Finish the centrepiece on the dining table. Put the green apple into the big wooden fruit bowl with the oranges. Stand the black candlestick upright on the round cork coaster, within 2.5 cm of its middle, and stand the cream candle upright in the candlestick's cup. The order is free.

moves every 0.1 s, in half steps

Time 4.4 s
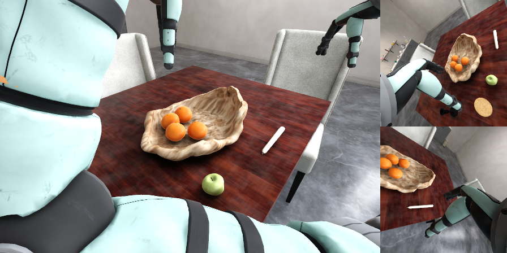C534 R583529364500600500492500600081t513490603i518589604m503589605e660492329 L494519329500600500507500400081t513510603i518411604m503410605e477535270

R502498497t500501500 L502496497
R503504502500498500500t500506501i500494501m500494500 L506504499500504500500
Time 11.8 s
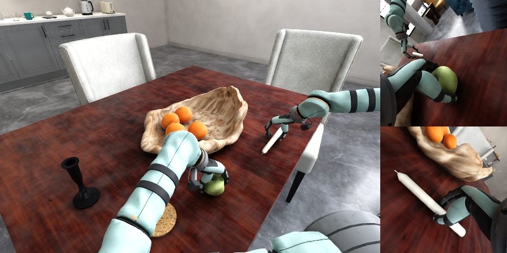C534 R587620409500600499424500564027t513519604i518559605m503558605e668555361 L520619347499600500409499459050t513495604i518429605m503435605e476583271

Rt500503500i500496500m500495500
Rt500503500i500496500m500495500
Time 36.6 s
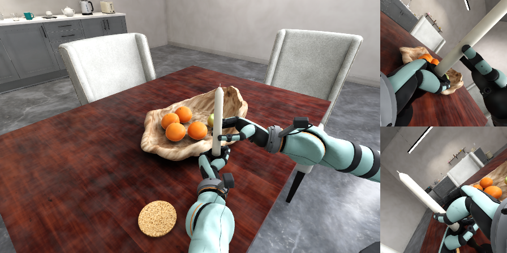C534 R519567343408499462462495592015t514523604i518550605m503550605e638580318 L526586350571495570570496429000t511465603i516460605m503460604e507585230

R504492498
Rt498510498m501495498
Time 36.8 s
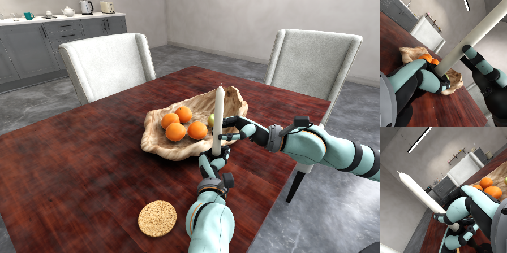C534 R519566343408499462462495592015t513522604i518550605m503550605e638580318 L526585350571495570570496428000t511465603i516460605m503460604e507585230

hold
hold
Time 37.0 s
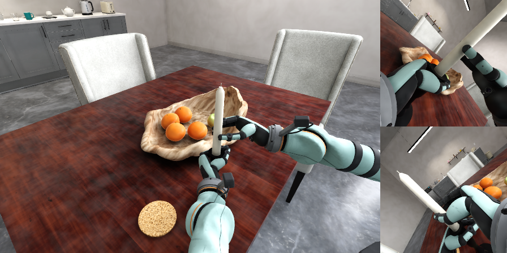C534 R519566343408499462462495592015t513522605i518550605m503550605e638580318 L526585350571495570570496428000t511465603i516460605m503460604e507585230

hold
Rt499508498i499495499m500496499
R504496498t500504499i500498499m500498499
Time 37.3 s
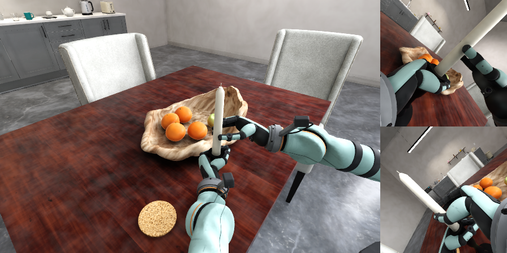C534 R519566343408499462462495592015t513522605i518550605m503550605e638580318 L526585350571495570570496428000t511465603i516460605m503460604e507585230

R506496499t500499500i500501500m500501500 Lt505490497i501512495
R507496500t500499500
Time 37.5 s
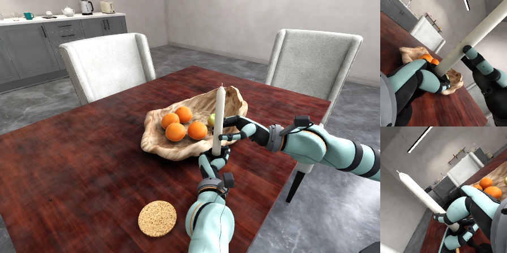C534 R519566344408499462462496592017t513521605i518551605m503550605e638580318 L526586350571495570570496428000t511465604i515459605m503460604e507585230

R518496503t500498500i500502500m500502500
R530496507t500498500i500503500m500502500
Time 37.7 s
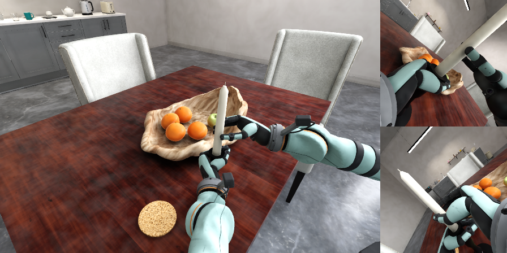C534 R521566344408499462462495592019t513520605i518552605m503551605e640580319 L526586350571495570570496428000t511466604i515459605m503460604e507585230

R548494513t500496500i500505500m500505500
R563494520t500492500i500512500m500512500
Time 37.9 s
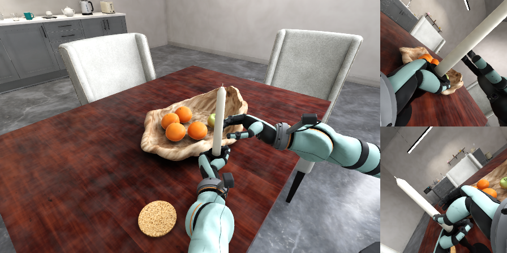C534 R525566346408500462462495592023t513519605i518554605m503553605e644581321 L526586350571496570570496428000t511466604i515459605m503460604e507585230

R574488525t500487500i500516500m500516500 L490496493
R578482529t500487500i500516500m500516500e567500520 L474496485499498502500
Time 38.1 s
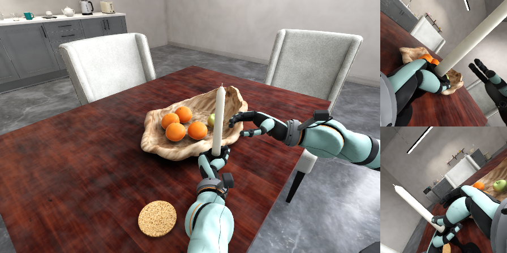C534 R533565349407500462462496592038t513512605i518563605m503563605e652581324 L525585350571496570570496428000t511466604i515459605m503460604e504583230

R575478527t500493500 L452496477499496502500
R568478523 L436496469499494502500
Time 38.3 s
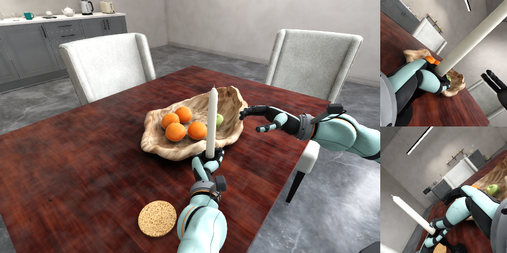C534 R541563353407500462462496592054t513506605i518572605m503571605e659581325 L520585347570496571571496430000t511466604i515459605m503460604e496574229

R551482516i500501500 L425494466
R534486508 L422492467500496503500
